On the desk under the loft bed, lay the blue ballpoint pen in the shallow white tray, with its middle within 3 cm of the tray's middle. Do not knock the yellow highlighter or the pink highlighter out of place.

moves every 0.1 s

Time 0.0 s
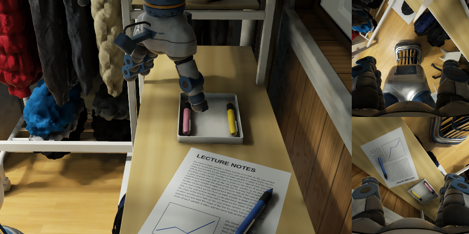C534 R497570393502600502430501572115t500428616i515570617m485570617e424496375 L437563487500600499569499428114t500572616i515429617m485429617e361496479

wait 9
R501500499
R507505497t500505500i500494500m500494500
R515511494500499500500t500511500i500488500m500488500
R525517491500498500500t500511500
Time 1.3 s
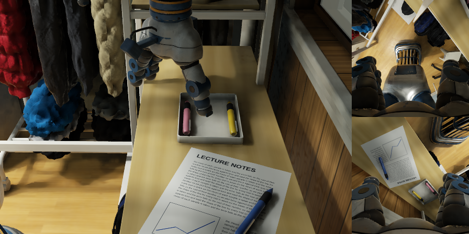C534 R500573392502600502430501571110t500432617i515565618m485565618e427498375 L437563487500600499569499428114t500572616i515429617m485429617e361496479

R531522488500497500500t500510499i500490499m500490499
R535526486500496500500t500510499i500490499m500490499
R537528486500495499500t500511500i500489500m500489500
R537531486500495499500t500511499i500488498m500488498
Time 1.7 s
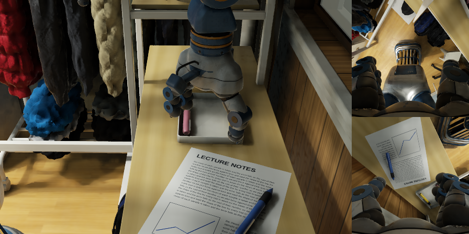C534 R515584386502600502426500567086t500445616i515553617m485553617e441509375 L437563487500600499569499428114t500572616i515429617m485429617e361496479

R536533486500495499500t500512497i500488496m500488496
R534535487500495499500t500512495i500488494m500488494
R531536488500495499500t500513492i500487493m500487493
R526537491500496500500t500512494i500487495m500487495
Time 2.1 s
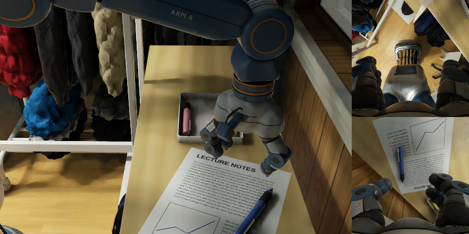C534 R530599380502600502421500561058t500459612i515539612m485539612e455527375 L437563487500600499569499428114t500572616i515429617m485429617e361496479

R520536493500497499500t500511496i500488497m500488497
R512531496500498499500t500504500i500498500m500498500
R505522498t500505497i500496498m500496498
R502512500t500503500i500497500m500497500
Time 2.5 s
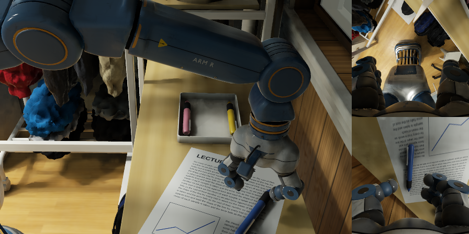C534 R536612378502600502419500559041t500467609i515531610m485531610e461540376 L437563487500600499569499428114t500572616i515429617m485429617e361496479

Rt500504498i500497499m500497499
Rt500508497i500494498m500494498
Rt500502500i500499500m500499500
Rt500504499i500496499m500496499
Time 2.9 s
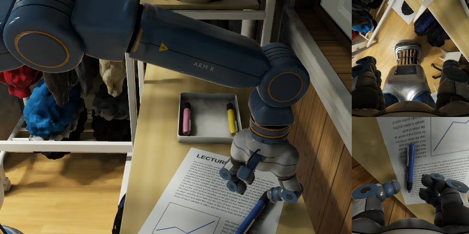C534 R536613378502600502419500559031t500473606i515526608m485526608e461541376 L437563487500600499569499428114t500572616i515429617m485429617e361496479

Rt500499502i500500501m500500501
R499505500t500502500i500498500m500498500
R498515501t500499501i500501501m500501501
R498523501
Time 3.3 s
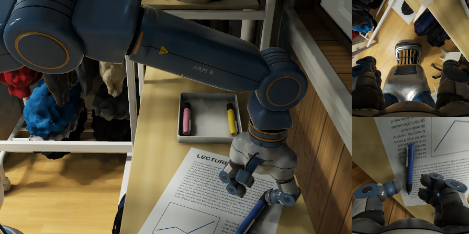C534 R535616378502600502419500559030t500474607i515526609m485526609e461542376 L437563487500600499569499428114t500572616i515429617m485429617e361496479

R499524501
R499520501
R499514500
R500508499
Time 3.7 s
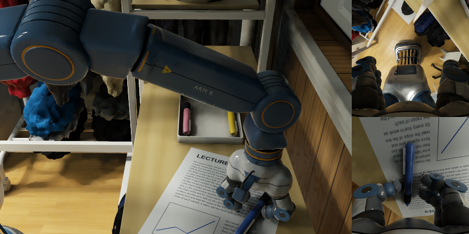C534 R535625379502600502419500559031t500473608i515526609m485526609e463545376 L437563487500600499569499428114t500572616i515429617m485429617e361496479

hold
hold
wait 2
R500500500t500502500i500497500m500497500
Rt500505500i500495500m500495500
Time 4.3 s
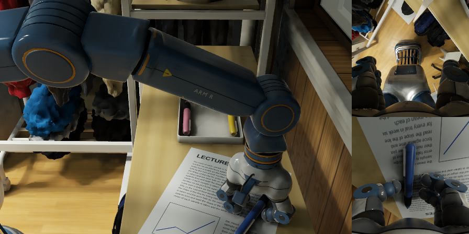C534 R535626379502600502419500559030t500473608i515526609m485526609e463546376 L437563487500600499569499428114t500572616i515429617m485429617e361496479

hold
Rt500505500i500495500m500495500
Rt500505500i500495500m500495500
Rt500505500i500495500m500495500
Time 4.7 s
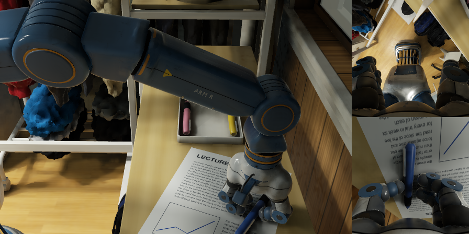C534 R535626379502600502419500559021t500478608i515521610m485521610e463546376 L437563487500600499569499428114t500572616i515429617m485429617e361496479

Rt500505500i500495500m500495500
Rt500505500i500495500m500495500
Rt500505500i500495500m500495500
Rt500505500i500494501m500494501
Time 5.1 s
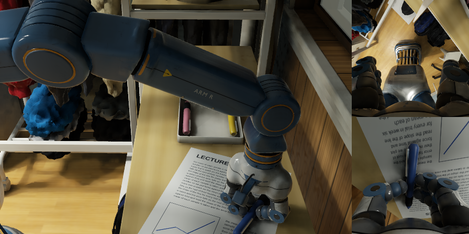C534 R535626379502600502419500559009t500484608i515516610m485516610e463546376 L437563487500600499569499428114t500572616i515429617m485429617e361496479

Rt500505500i500493502m500493502
Rt500501500i500499499m500499499
Rt500502498i500498497m500498497
Rt500502497i500499496m500499496
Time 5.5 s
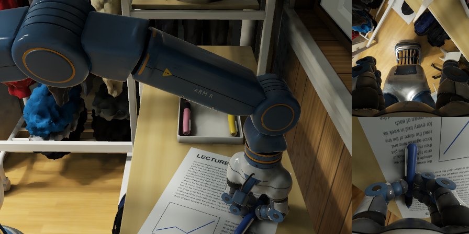C534 R535626379502600502419500559007t500485609i515514610m485514610e463546376 L437563487500600499569499428114t500572616i515429617m485429617e361496479

hold
hold
Rt500503498i500498499m500498499
hold
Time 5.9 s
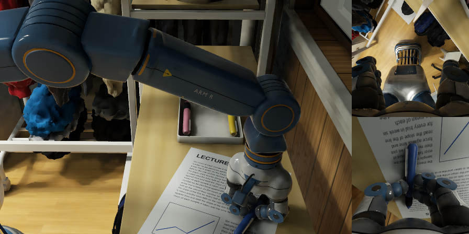C534 R535626379502600502419500559006t500485607i515514609m485514609e463546376 L437563487500600499569499428114t500572616i515429617m485429617e361496479

hold
R499494500
R499488501
R499479505500499500500
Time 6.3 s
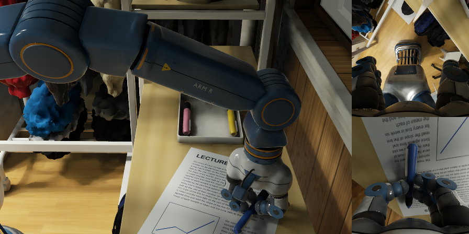C534 R535623379502600502419500559006t500486607i515514610m485514610e462544376 L437563487500600499569499428114t500572616i515429617m485429617e361496479

R498471510500497500500
R496466521500494500500t500503498i500497498m500497498
R494465532500492500500i500496498m500496498
R492470541500490500500
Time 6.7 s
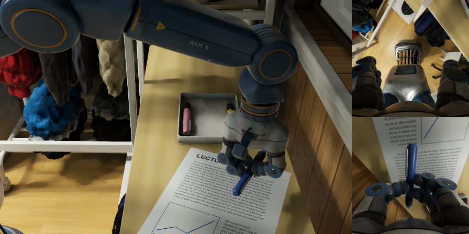C534 R533610388502600503415501552005t500486607i515514610m485514610e460535379 L437563487500600499569499428114t500572616i515429617m485429617e361496479

R490476547500489500500
R490483551500488500500t500503498m500496497
R490488553500487500500i500496497
R489493553500487500500
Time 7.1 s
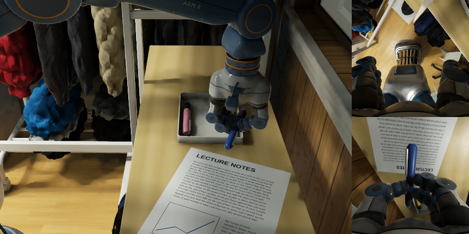C534 R529602413502600503406501533005t500486607i515513610m485513610e458528388 L437563487500600499569499428114t500572616i515429617m485429617e361496479

R489497553500487500500
R490502552500487500500
R491506552500488500500
R490512551500489500500
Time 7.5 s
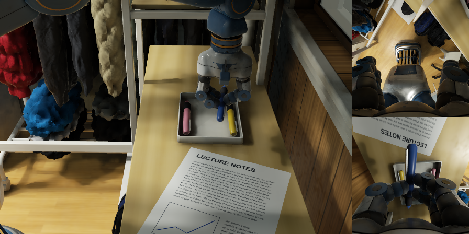C534 R524603436501600503401501515005t500486607i515513610m485513610e458529398 L437563487500600499569499428114t500572616i515429617m485429617e361496479

R490516548500491500500
R492521540500493500500
R493524531501495500500
R496524518
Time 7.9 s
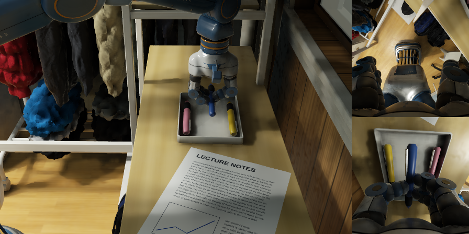C534 R521613452501600503400500505005t500486607i515513610m485513610e460536409 L437563487500600499569499428114t500572616i515429617m485429617e361496479

R498519508
R500511502
hold
hold
R499499500
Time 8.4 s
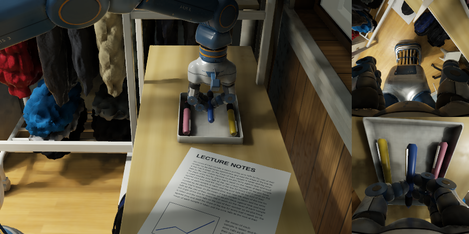C534 R521617453501600503400501505005t500486607i515513610m485513610e461539410 L437563487500600499569499428114t500572616i515429617m485429617e361496479

R499501500
R500506500
R500512500
R500514500
